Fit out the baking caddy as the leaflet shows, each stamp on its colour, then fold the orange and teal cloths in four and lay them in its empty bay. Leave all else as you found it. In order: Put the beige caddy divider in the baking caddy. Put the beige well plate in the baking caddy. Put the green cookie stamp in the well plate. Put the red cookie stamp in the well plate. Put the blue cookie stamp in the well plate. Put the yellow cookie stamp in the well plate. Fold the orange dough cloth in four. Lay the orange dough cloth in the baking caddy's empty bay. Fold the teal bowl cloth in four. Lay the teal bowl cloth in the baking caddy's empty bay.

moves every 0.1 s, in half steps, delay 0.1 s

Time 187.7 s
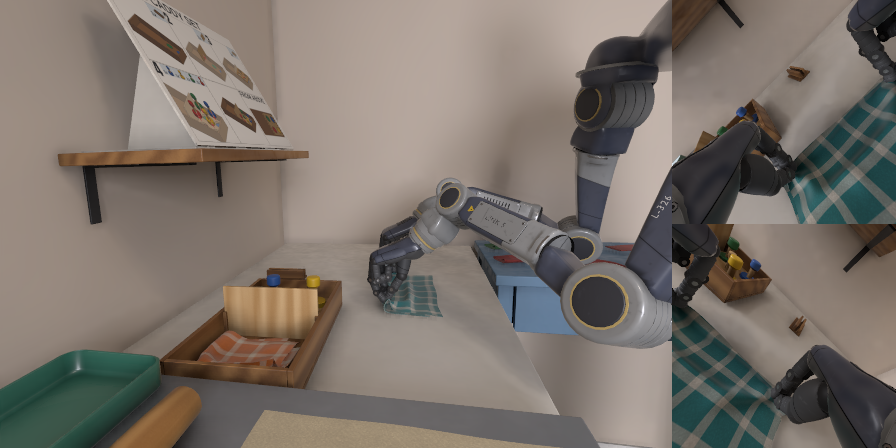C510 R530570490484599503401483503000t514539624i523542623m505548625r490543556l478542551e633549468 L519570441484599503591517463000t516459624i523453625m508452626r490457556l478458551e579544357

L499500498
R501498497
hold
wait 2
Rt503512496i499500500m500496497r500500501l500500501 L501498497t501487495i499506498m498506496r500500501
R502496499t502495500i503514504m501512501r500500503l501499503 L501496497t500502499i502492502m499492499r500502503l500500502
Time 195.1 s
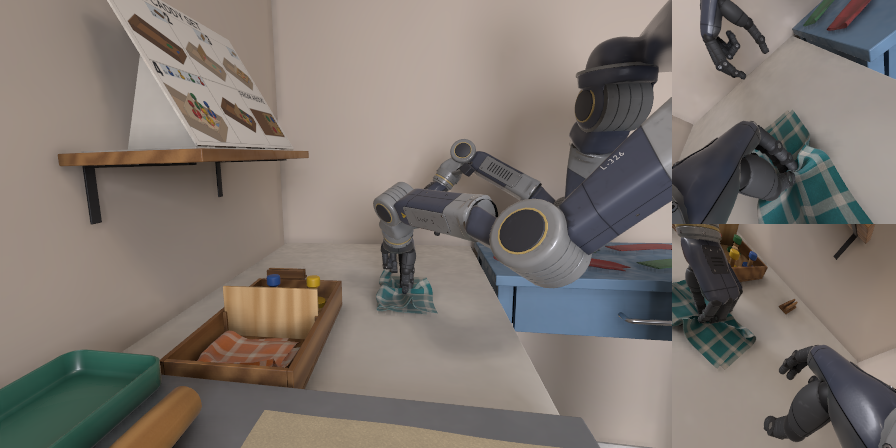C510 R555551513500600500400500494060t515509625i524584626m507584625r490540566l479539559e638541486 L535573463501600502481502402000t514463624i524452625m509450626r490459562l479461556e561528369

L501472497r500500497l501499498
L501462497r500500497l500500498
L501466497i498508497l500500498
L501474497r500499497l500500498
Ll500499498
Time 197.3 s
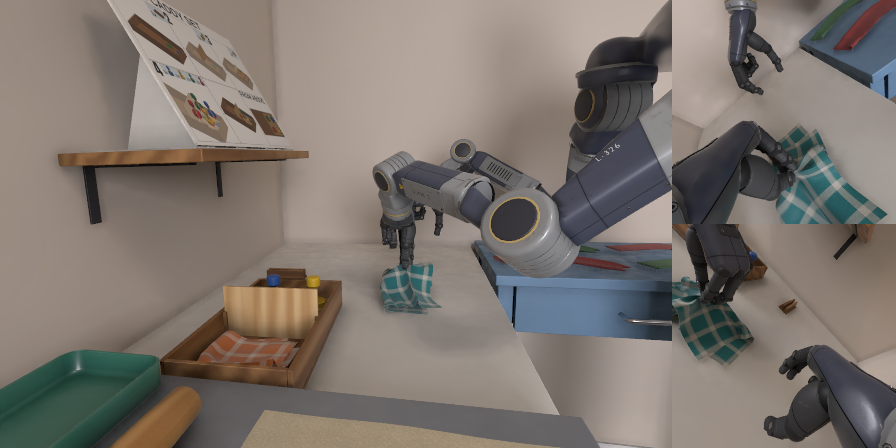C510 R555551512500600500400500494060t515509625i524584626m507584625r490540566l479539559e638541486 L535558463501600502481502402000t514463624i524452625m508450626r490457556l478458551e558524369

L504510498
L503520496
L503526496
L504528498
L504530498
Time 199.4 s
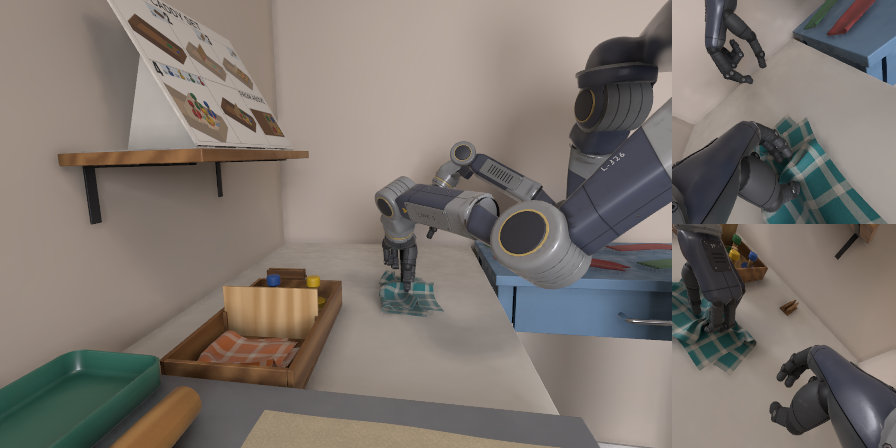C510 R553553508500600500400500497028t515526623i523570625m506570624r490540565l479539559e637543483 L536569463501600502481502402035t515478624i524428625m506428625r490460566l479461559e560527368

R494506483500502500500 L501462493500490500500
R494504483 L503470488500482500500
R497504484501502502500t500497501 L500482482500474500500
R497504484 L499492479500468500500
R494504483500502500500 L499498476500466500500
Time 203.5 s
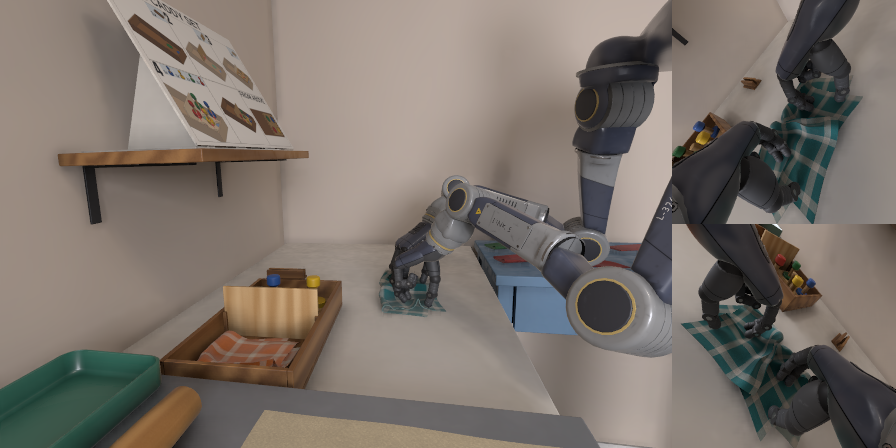C510 R542573476498600499404497473034t515522625i524572625m506572625r490540566l479539559e636550465 L537573444499600501577502436036t515479624i523428625m506428625r490460566l479461560e579544354

R502504514 L498504487
R503504521t499498500 L494504483t499500500
R503504525t498497500e503496516 L493504481
R504504527e504494518 L495504480t497501500
R506504526t496495500 L495504480t496501501
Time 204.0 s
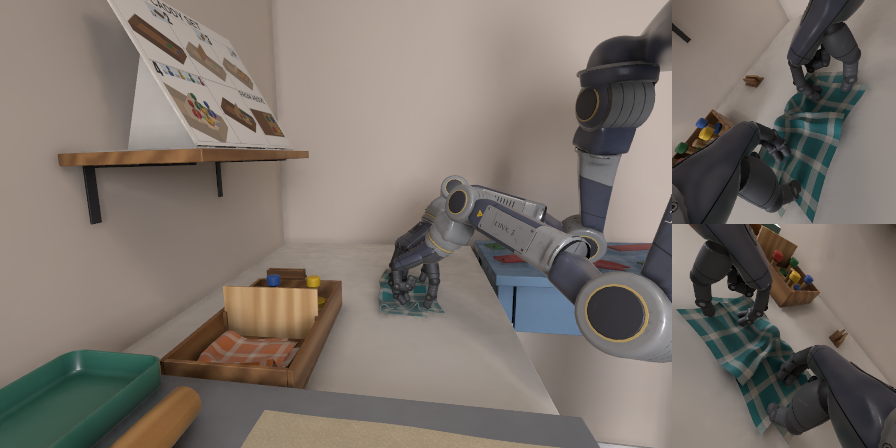C510 R542573480498600499404498473032t518525624i524572625m506572625r490540566l479539559e636549469 L536573441499600502577502436034t517477624i523428625m506428625r490460566l479461560e580545352

R504502527 L495504480t496502501
R504502527t495494501 L494504478
R505502524t495495501 L494504478t496503500
R504498522501502502500 L495500480498498501500t495504500
R503480516500508500500 L498482486498490501500
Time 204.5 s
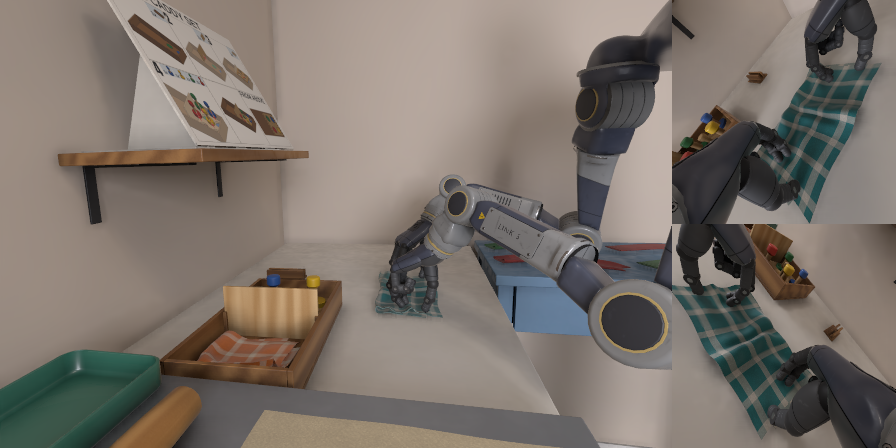C510 R543573487498600499404497473036t515521624i524572625m506572625r490540566l479539559e636548472 L534573436499600501577502436034t515477624i523428625m506428625r490460566l479461560e582546349

R503462507500516500500t497497500 L499462494501484502500t497503500
R503454501501518502500t501501500 L501454497501484502500t501500500
R501460497501516502500t502503500 L503460496500484500500t502499500
R501476497t503503500 L502476499t503499500
R502492499500502500500 L502492499t502499500
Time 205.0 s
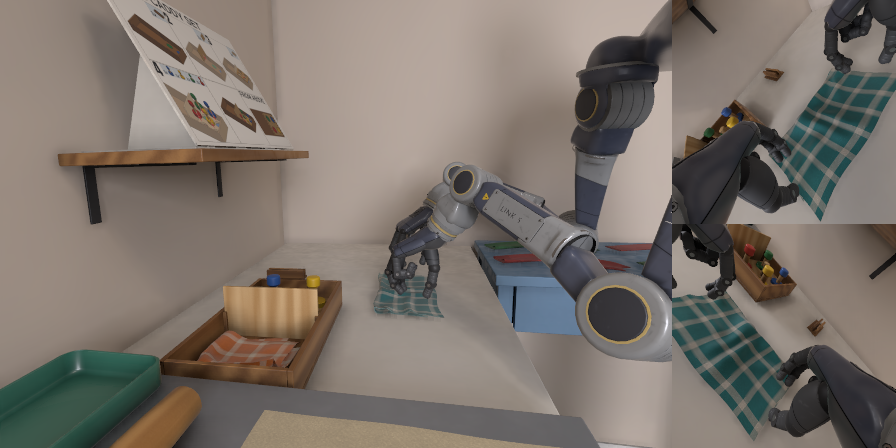C510 R543564488497600500401497486036t514521625i524572625m506572625r490540566l479539559e635547473 L534564436498600501585502447036t514479624i523428625m506428625r490460566l479461560e580545352

hold
R501498497
R502496499 Lt500504500i500496500m500495500
R507492510500502500500 L501498502500506500500t500508500i500492500m500492500
R515486522 L500500509500512500500
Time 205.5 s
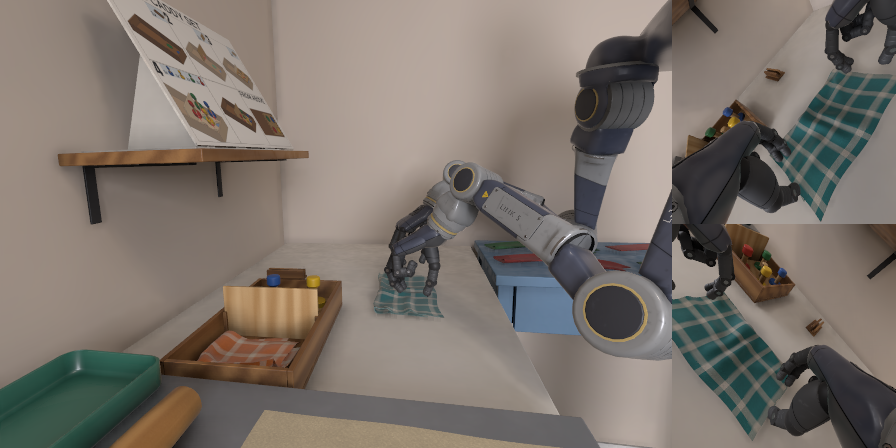C510 R544563489497600499401497486035t515521625i524572625m506572625r490540566l479539559e635547473 L534564436498600501584502445043t515482624i523424625m506424625r490460566l479461560e579545352

R524476540501504497500 L500500518500522500500m500496500
R530468559501506497500e507484539 L500500522500530500500e479490499
R534464566499508498500e510480544 L499500525500534500500e475488499
R534464566499508498500 L500500527502534499500
R530468559501506497500 L501498526503534501500
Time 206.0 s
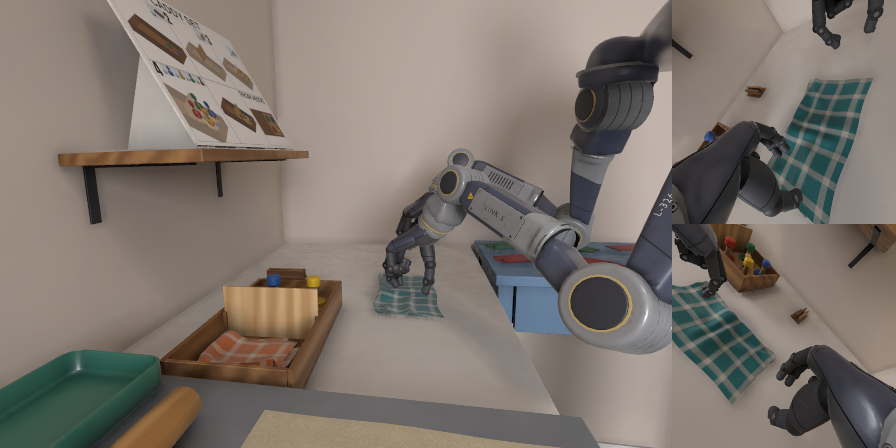C510 R551555505499600499400499492035t515521625i524572625m506572625r490540566l479539559e638543482 L534564443499600501566501425051t515486624i523420625m506420625r490460566l479461560e574542353

R527474547501504497500 L501498526501536502500
R517482527 L500500527500536500500
R507492510500502500500 L500500527502534499500
R503496501 L500500527502534499500
R502498499 L501500526500536500500
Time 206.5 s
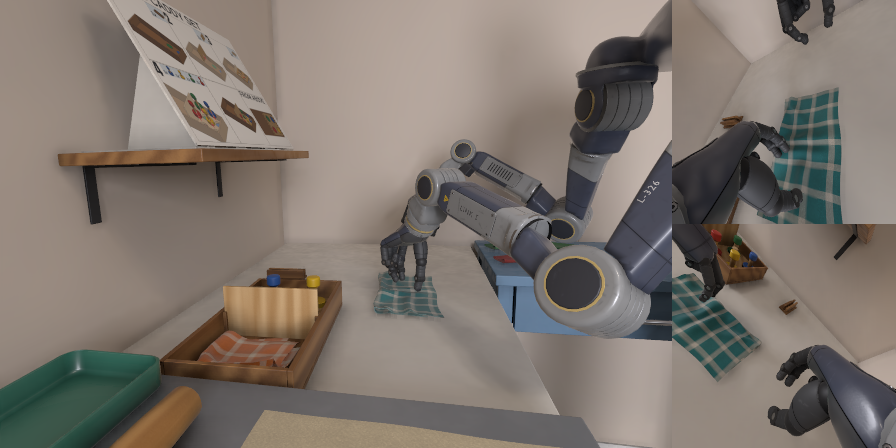C510 R555551512500600500400500495035t515521625i524572625m506572625r490540566l479539559e638541486 L533564451499600501537502407051t515487624i523420625m506420625r490460566l479461560e568537356

L501500526500536500500
L500500527502534499500
R501498497 L500500527502534499500
L501500524500534500500
L501500524501534502500
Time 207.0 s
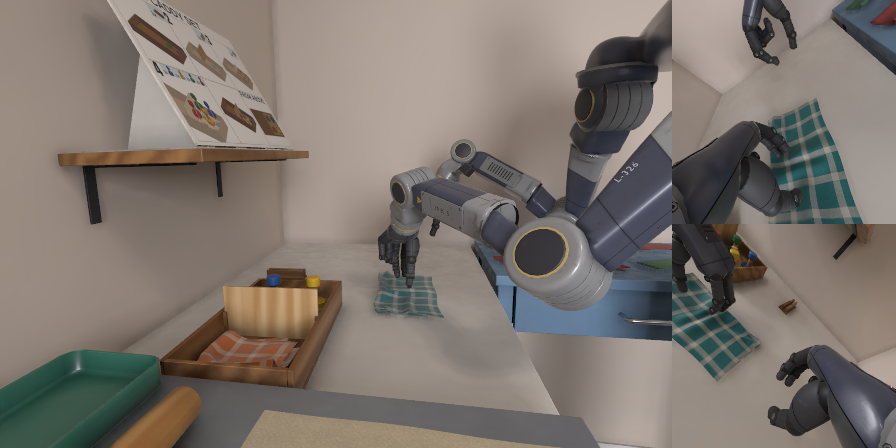C510 R555551512500600500400500495035t515521625i524572625m506572625r490540566l479539559e638541486 L533565459500600501504501400051t515487624i523420625m506420625r490460566l479461560e561530363

L501500524503532501500
L500498518502524499500
L501498511500516500500
L502498504500508500500
hold
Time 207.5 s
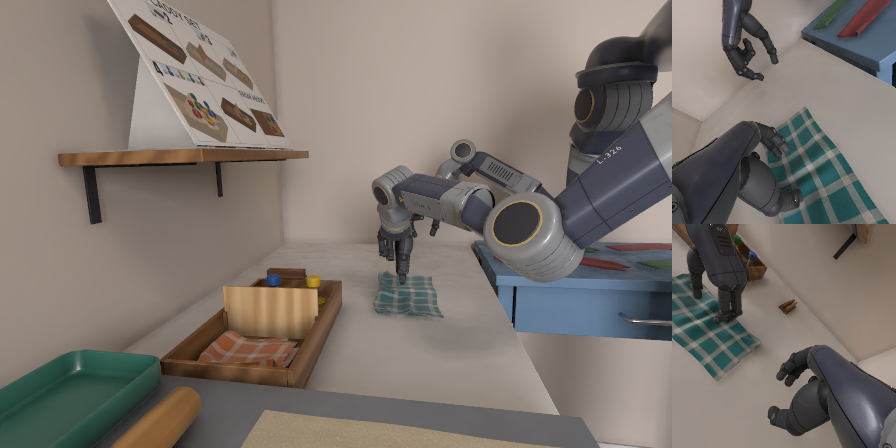C510 R555551512500600500400500495035t515521625i524572625m506572625r490540566l479539559e638541486 L533565464501600501484502401052t515487624i523420625m506420625r490460566l479461560e559525369

hold
L501514497
L501530497
L504534498
L502530499
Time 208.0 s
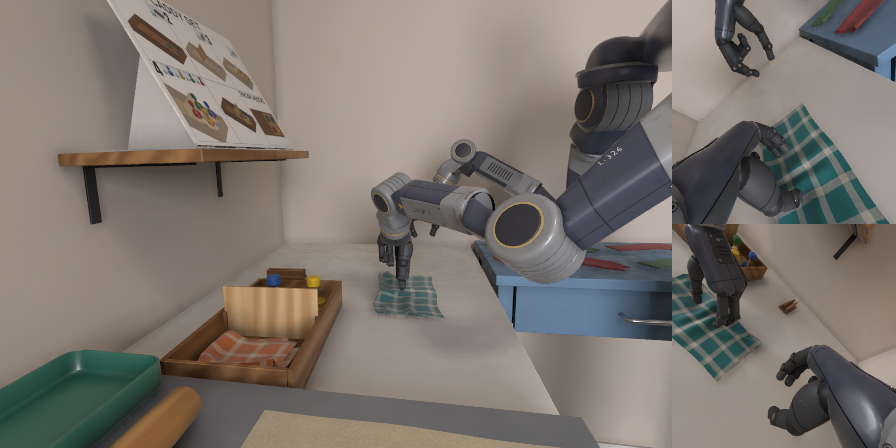C510 R555551512500600500400500495035t515521625i524572625m506572625r490540566l479539559e638541486 L533570464501600502484502401052t515487624i523420625m506420625r490460566l479461560e560526369

L501522497
L501512497
L503506496
hold
hold
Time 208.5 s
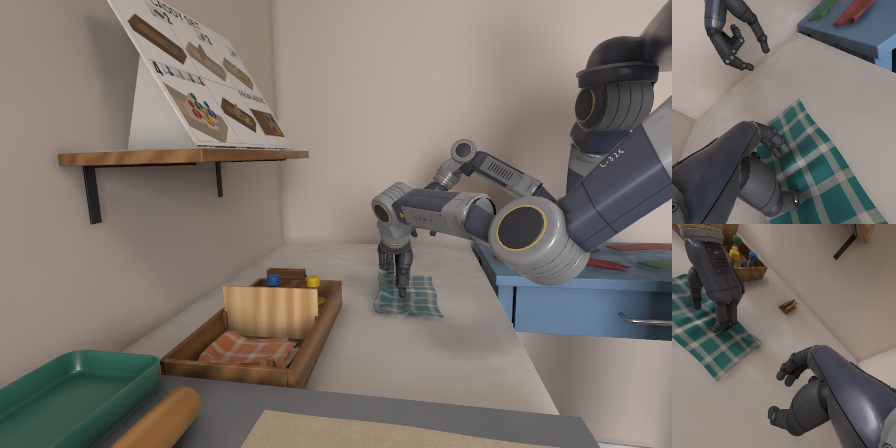C510 R555551512500600500400500495035t515521625i524572625m506572625r490540566l479539559e638541486 L533573464500600502484502401052t515487624i523420625m506420625r490460566l479461560e561527369

Lt500495500i500504500m500504500
Lt500494500i500505500m500505500
Lm500505500
Li500505500m500505500
Lt500495500i500505500m500505500
Li500505500m500505500
